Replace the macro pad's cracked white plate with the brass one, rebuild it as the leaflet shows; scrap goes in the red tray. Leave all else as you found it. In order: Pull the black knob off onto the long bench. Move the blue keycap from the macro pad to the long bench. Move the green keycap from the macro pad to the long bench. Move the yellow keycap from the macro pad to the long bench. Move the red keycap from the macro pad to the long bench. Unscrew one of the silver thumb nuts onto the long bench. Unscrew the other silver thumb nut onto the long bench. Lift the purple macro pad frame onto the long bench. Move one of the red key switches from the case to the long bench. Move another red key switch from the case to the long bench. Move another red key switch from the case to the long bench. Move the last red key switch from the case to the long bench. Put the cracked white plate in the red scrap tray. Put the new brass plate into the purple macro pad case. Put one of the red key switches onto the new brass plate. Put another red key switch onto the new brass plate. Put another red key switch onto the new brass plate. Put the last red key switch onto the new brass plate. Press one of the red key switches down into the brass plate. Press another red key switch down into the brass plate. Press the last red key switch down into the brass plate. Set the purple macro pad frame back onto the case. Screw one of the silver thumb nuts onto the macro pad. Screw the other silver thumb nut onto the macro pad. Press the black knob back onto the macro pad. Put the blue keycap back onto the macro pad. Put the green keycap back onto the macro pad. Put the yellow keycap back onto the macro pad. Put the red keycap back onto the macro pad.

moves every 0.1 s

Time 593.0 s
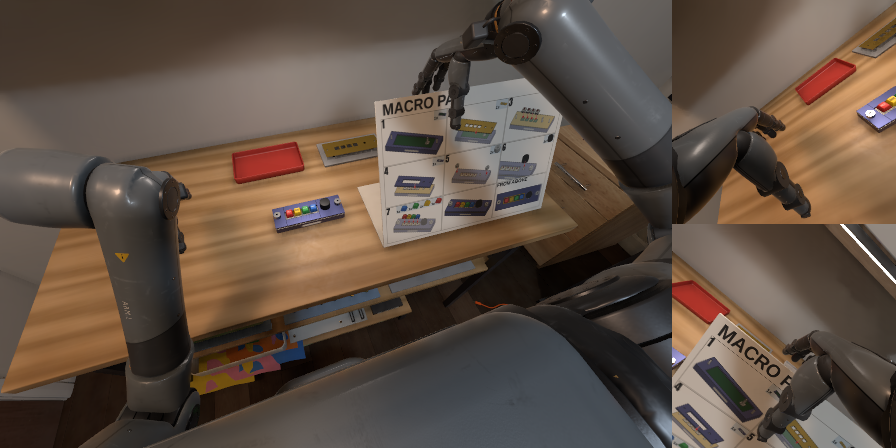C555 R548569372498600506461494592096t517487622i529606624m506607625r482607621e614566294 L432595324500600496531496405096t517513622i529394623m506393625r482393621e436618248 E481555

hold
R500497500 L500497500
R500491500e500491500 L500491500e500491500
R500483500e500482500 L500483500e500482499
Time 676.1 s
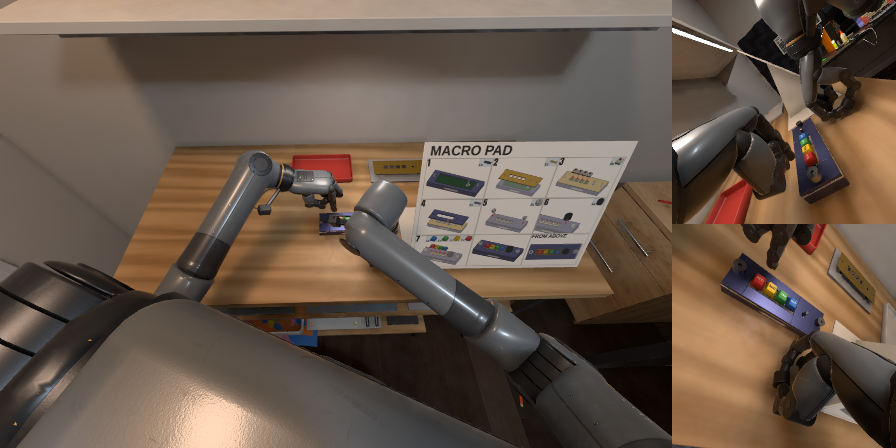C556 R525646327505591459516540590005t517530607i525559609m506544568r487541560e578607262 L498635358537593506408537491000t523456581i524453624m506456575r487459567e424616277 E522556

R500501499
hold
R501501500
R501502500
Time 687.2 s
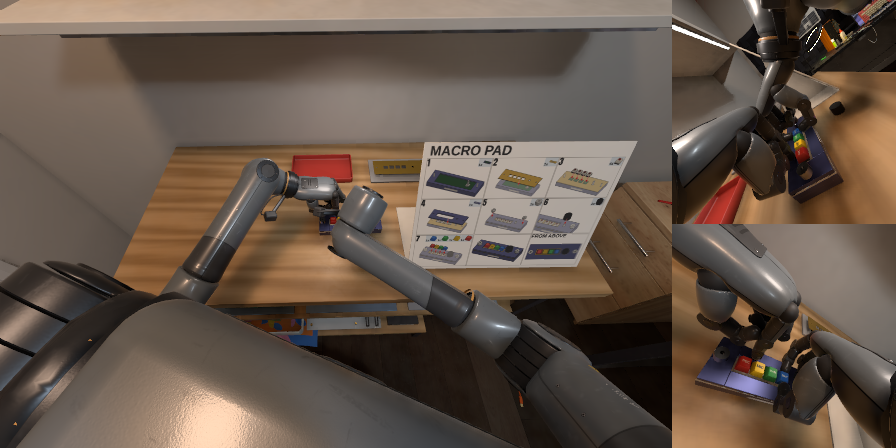C556 R515644355502600506515494599004t517531607i525560608m506544575r487540567e574605267 L501640358537593506408538491000t523457581i523453624m506456575r487459567e425617277 E522556

Rt500501499i499495498m500500497r500500497 Li500500499
hold
Rt501502499i500496499m500500497r500500497 Li500499500
Rm500500497r500500497
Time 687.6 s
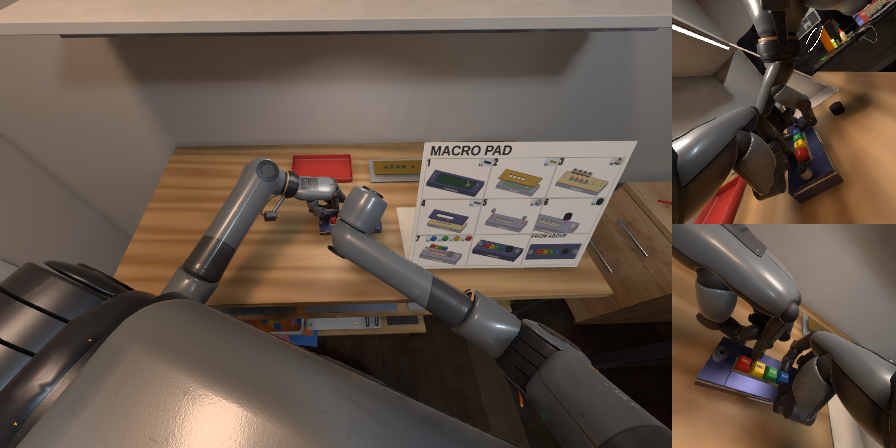C556 R516644355502600506515494599004t517531607i525559608m506544572r487540564e574605266 L501640358537593506408538491000t523457581i523453624m506456575r487459567e425617277 E522556

Rm500500497r500500497 Li500498500
Rt500503500m500500497r500500497 Li500498500
Li500498500
R500500500t500504499i500496499m500500497r500501497 Li500497500
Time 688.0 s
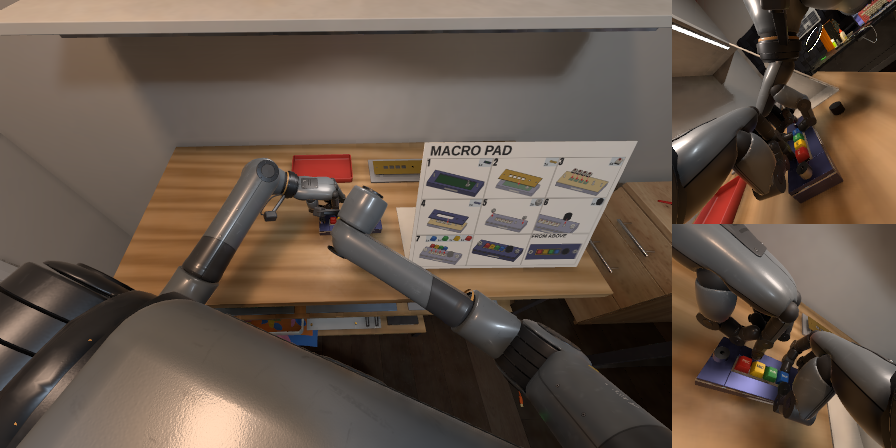C556 R515644355502600506515494599003t517532607i525559608m506544568r487540560e574605266 L501640358537593506408538491000t523457581i524452624m506456575r487459567e425617277 E522556

Rm500500497
R500500501t501504499i500494498m500500497r500501498 Li500497500
R501499501m500500497r500501498 Li500496500
R501498500m500501498
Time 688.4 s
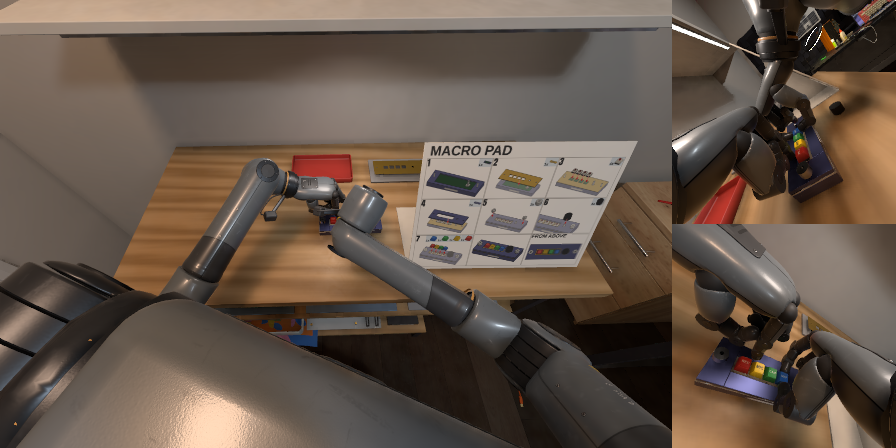C556 R516643355502600506515494599003t517532607i525558609m506544565r487542558e574605267 L501640358537593506408538491000t523457581i524452624m506456575r487459567e425617277 E522556

R501497500t501505498r500501499 Li500496501
R500497500m500501499r500501499 Li500496501
R500497500 Li500495501
hold
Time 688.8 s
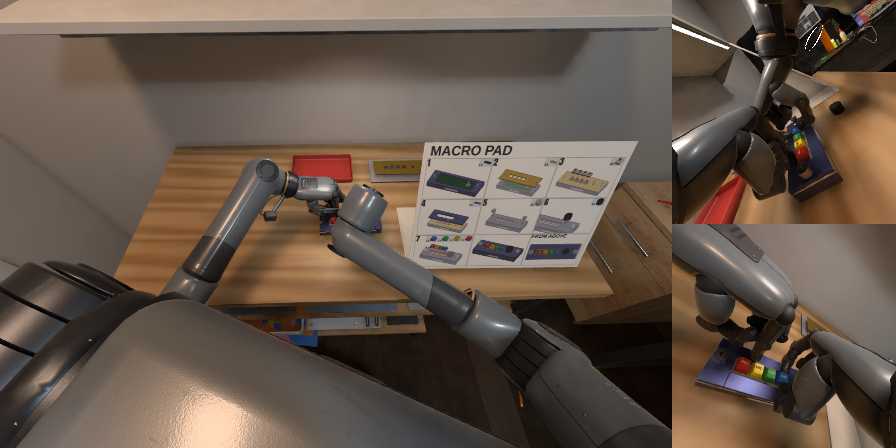C556 R515643355502600506515494599003t517532607i525558609m506545563r486543556e574605267 L500640358537593506408538491000t523457581i524452624m506456575r487459567e425617277 E522556

hold
R501500500
hold
Li500495501
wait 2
Li500494501
hold
R500501502
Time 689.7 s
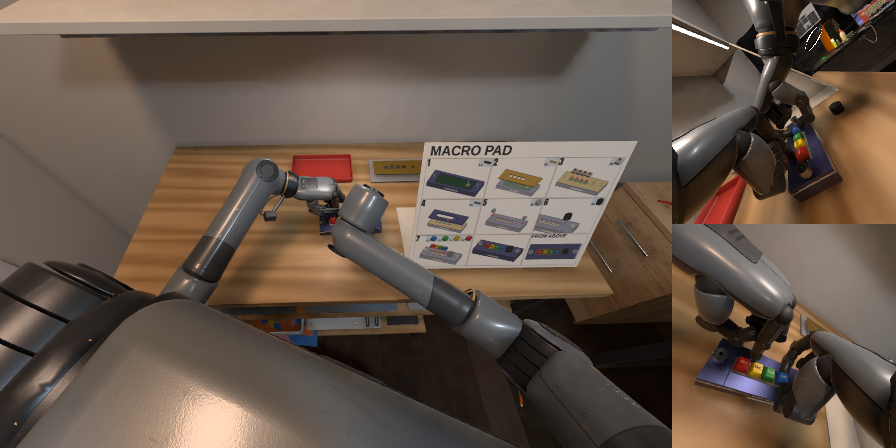C556 R516642355502600506515494599003t517532607i525558609m506545563r486543556e574605266 L500640358537593506408537491000t523456581i524451624m506456575r487459567e425617277 E522556

hold
hold
hold
R500495500
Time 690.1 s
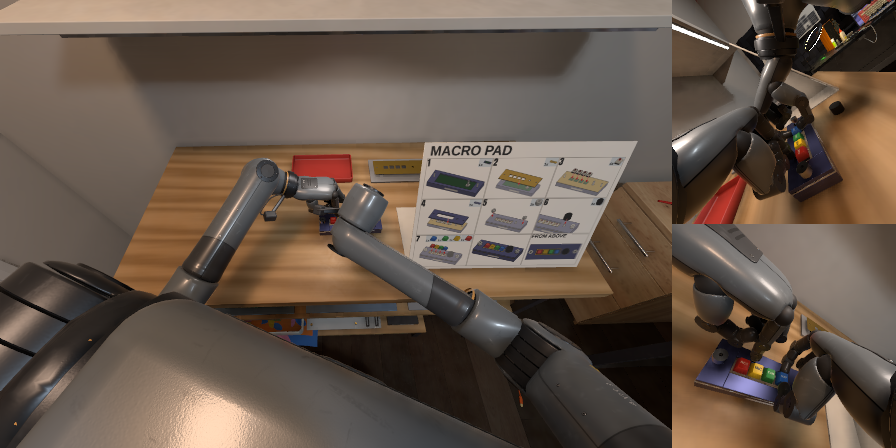C556 R516643355502600506515494599003t517532607i525558609m506545563r486543556e574605267 L500640358537593506408537491000t523456581i524451624m506456575r487459567e425617277 E522556

R500491499
R501491492 Li501494501
R501494484
R501498478
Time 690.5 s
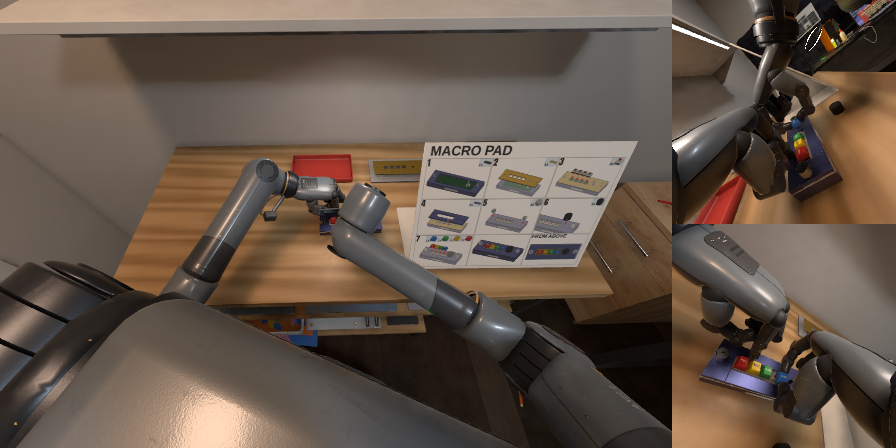C556 R516639353502600506515494599003t517532607i525558609m506545563r486543556e575606265 L500640358537593506408538491000t523456581i524451624m506456575r487459567e425617277 E522556

R501500477
R501501477
R501501478
R501502477e508504488
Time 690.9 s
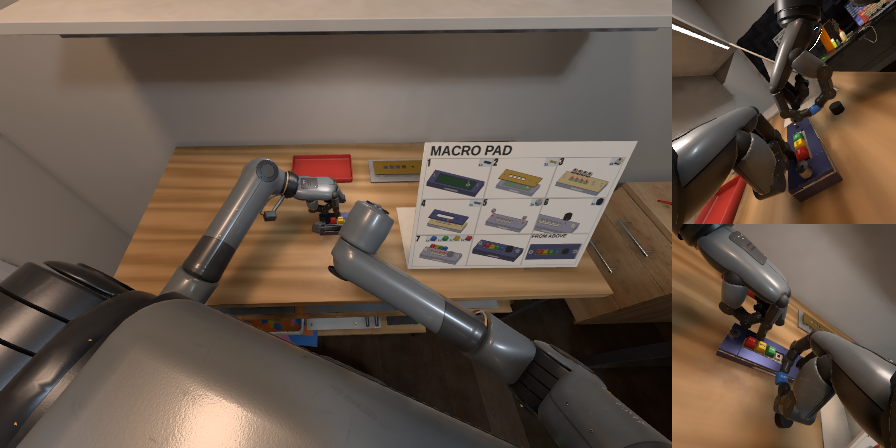C556 R516639342502600506515493599003t517532607i525558609m506545563r486543556e578609259 L500640358537593506408537491000t523456581i524451624m506456575r487459567e425617277 E522556

R501502477
R501502477
R501501477 Li501494501
R500501477
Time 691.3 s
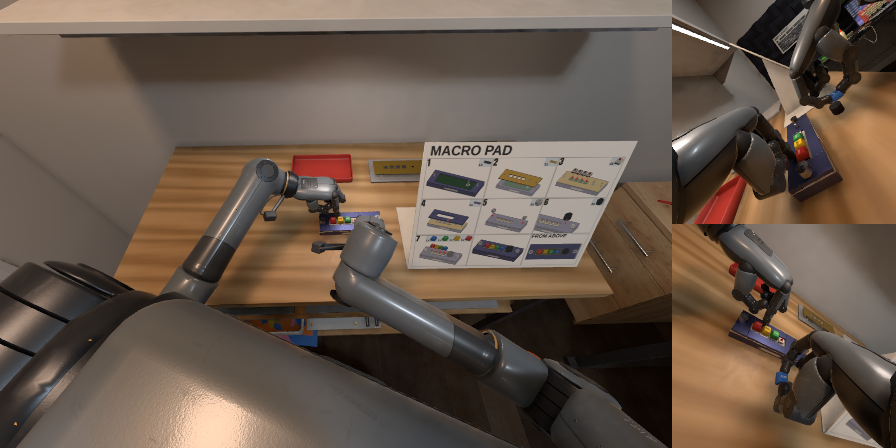C556 R516639331502600506515493599003t517532607i525558609m506545563r486543556e581611253 L500640358537593506408537491000t523456581i524451624m506456575r487459567e425617277 E522556

R501501477
R501502476
R501503477
R501509482e506501488
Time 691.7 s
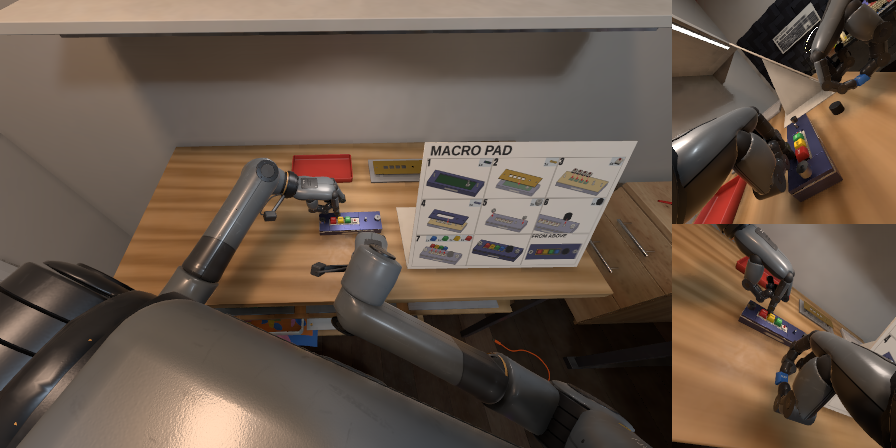C556 R516640322502600506515493599003t517532607i525558609m506545563r486543556e584613246 L500640358537593506408537491000t523456581i524451624m506456575r487459567e425617277 E522556

R500516488e505500491
R501518495e503501493
R501517499e501501495
R501513501e501501498
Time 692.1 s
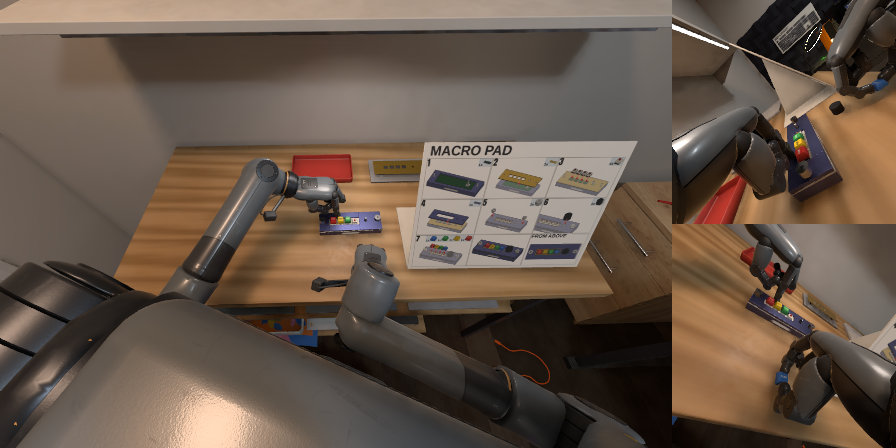C556 R517646318502600506515494599003t517532607i525558609m506545563r486543556e585613243 L500640358537593506408537491000t523456581i524451624m506456575r487459567e425617277 E522556

R501509501e500500499
R500504501
R500502501
hold
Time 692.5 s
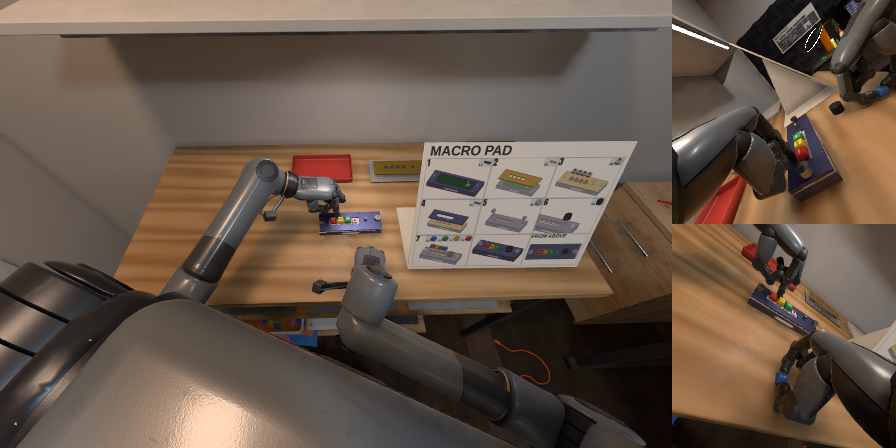C556 R517649318502600506515494599003t517532607i525558609m506545563r486543556e585613242 L500640358537593506408537491000t523456581i524451624m506456575r487459567e425617277 E522556

hold
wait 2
R501501500
R501502500
hold
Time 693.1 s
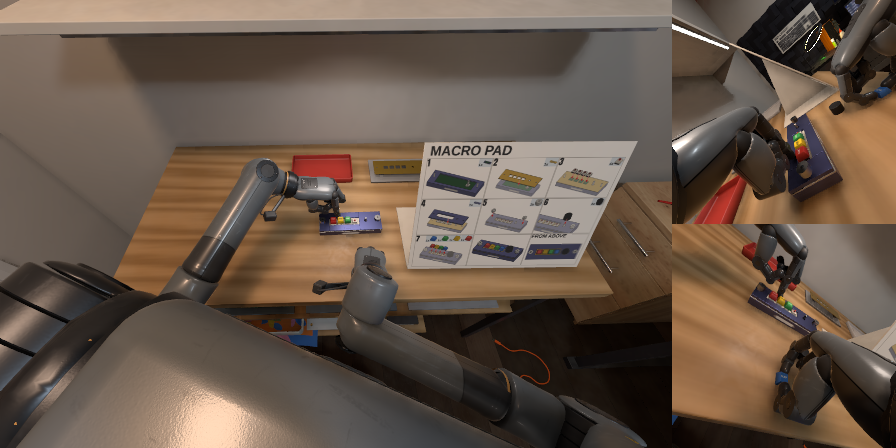C556 R517650318502600506515494599003t517532607i525558609m506545563r486543556e585613242 L500640358537593506408537491000t523456581i524451624m506456575r487459567e425617277 E522556

R500502500
R500502500
hold
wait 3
Rt501502499i500497498
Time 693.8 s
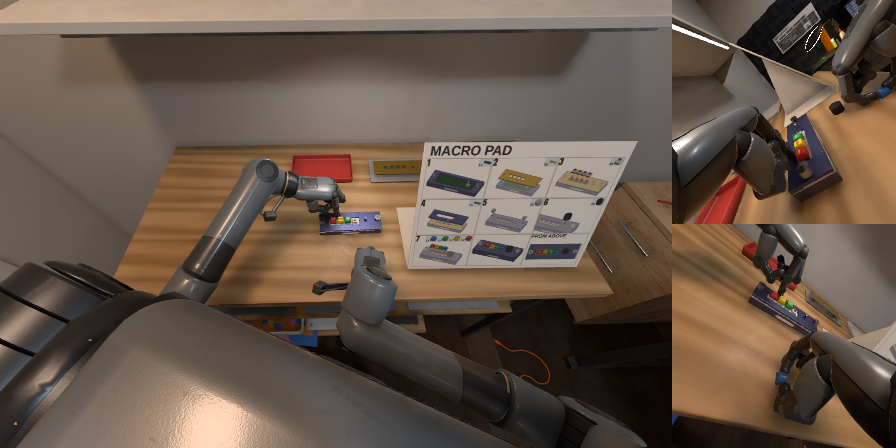C556 R517650318502600506515494599003t517532607i525558609m506545563r486543556e585613242 L500640358537593506408537491000t523456581i524451624m506456575r487459567e425617277 E522556

Rt500500501i500499500
Rt500499500i500501500
Rt500498500i500502500
Rt500497500i500503500
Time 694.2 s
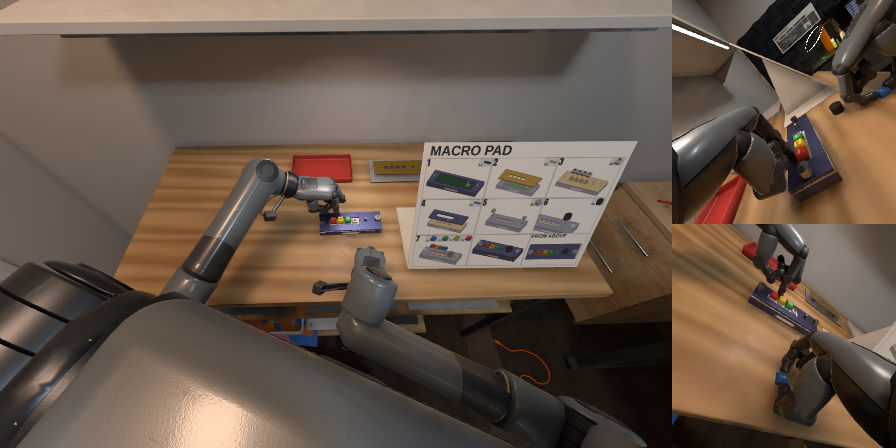C556 R517650318502600506515494599006t517530607i525559609m506545563r486543556e585613242 L500640358537593506408537491000t523456581i524451624m506456575r487459567e425617277 E522556

Rt500497500i500503500
Rt500492500i501510500m500499504r500499504
Rt500491501i501511501m500498507r500499505
Rt501492501i501510501m500499508r500499505
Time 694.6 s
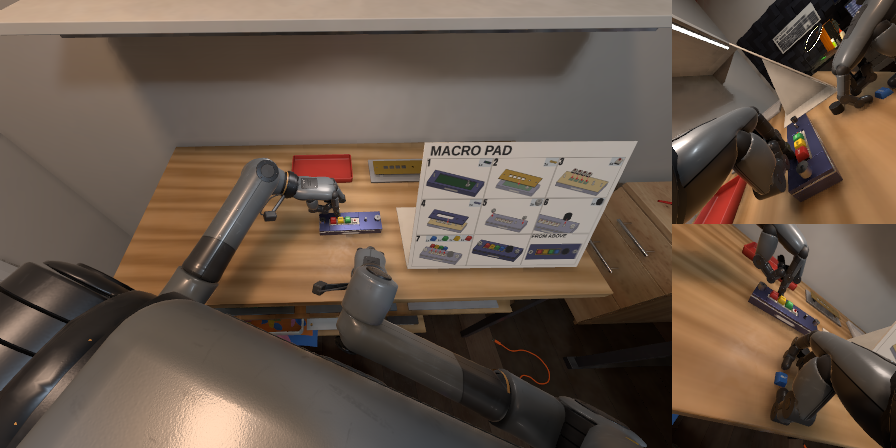C556 R517650318502600506515494599017t517522607i526568608m506543568r487542560e585613242 L500640358537593506408537491000t523456581i524451624m506456575r487459567e425617277 E522556

Rt501497501i501507501m500500507r500499506
Rt500501500i500502500m500500505r500499506
Rt500501500i500499500m500500503
R501502501500501500500t500504499i499495499m500500499r500499500
